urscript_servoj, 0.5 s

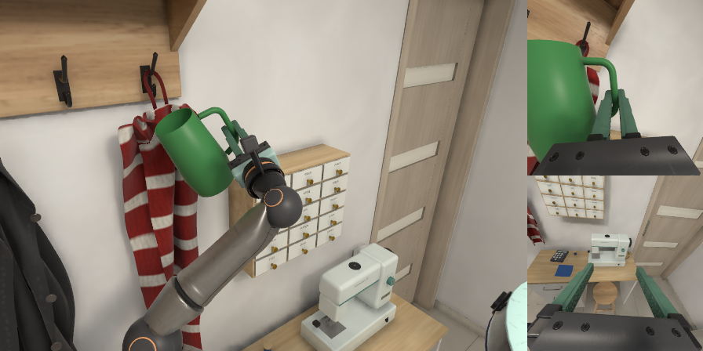R joints 80 106 -49 128 -58 48 -11, 394 -295 1316, 74 52 -43, 59 -81 4, 80. L joints 149 66 -93 109 -148 80 83, 429 434 1644, 80 52 30, 35 -81 47, 11. Torso joints 448. Camera -251 285 1846, 91 11 -40, 13 -99 2
servoj([1.3942, 1.8509, -0.8533, 2.2406, -1.0194, 0.8406, -0.1977]) # right
rq_move(0) # right
servoj([2.6070, 1.1584, -1.6210, 1.9012, -2.5899, 1.4037, 1.4451]) # left
rq_move(220) # left
set_torso([0.448])

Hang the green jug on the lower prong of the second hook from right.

servoj([1.3944, 1.8521, -0.8543, 2.2408, -1.0189, 0.8401, -0.1987]) # right
servoj([2.6978, 1.2948, -1.5160, 1.8235, -2.5658, 1.4521, 1.2278]) # left
rq_move(254) # left
